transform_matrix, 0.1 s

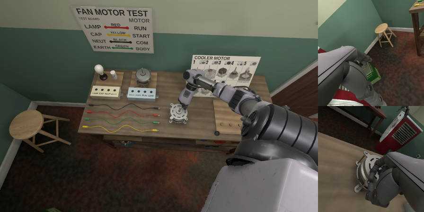R 271 -497 73, 0 -1 -100, -4 100 -1, 0, tips 15 36 108, 22 55 109, 5 45 63, -12 42 56, -28 40 51. L 266 414 197, 0 0 -100, -99 -14 0, 96, tips 15 12 123, 26 -105 124, 5 -106 125, -16 -106 122, -40 -102 103. Base. Head -57 65. Camera 193 -51 953, 23 -35 -91, -84 -54 0
right matrix: -0.999 -0.041 -0.001 0.271 -0.041 0.999 -0.010 -0.497 0.002 -0.010 -1.000 0.073; gripper: 0.000; thumb: 0.015 0.036 0.108; index: 0.022 0.055 0.109; middle: 0.005 0.045 0.063; ring: -0.012 0.042 0.056; little: -0.028 0.040 0.051
left matrix: 0.139 -0.990 -0.003 0.266 -0.990 -0.139 -0.002 0.414 0.001 0.003 -1.000 0.197; gripper: 0.096; thumb: 0.015 0.012 0.123; index: 0.026 -0.105 0.124; middle: 0.005 -0.106 0.125; ring: -0.016 -0.106 0.122; little: -0.040 -0.102 0.103
base: 0.000 0.000 0.000
head: -0.995 1.134

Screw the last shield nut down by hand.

right matrix: -0.884 0.467 0.001 0.270 0.467 0.884 -0.005 -0.498 -0.003 -0.004 -1.000 0.072; thumb: 0.016 0.043 0.105; index: 0.021 0.048 0.105; middle: 0.005 0.044 0.064; ring: -0.012 0.043 0.055; little: -0.027 0.040 0.051
left matrix: 0.139 -0.990 -0.003 0.265 -0.990 -0.139 0.001 0.414 -0.001 0.003 -1.000 0.198
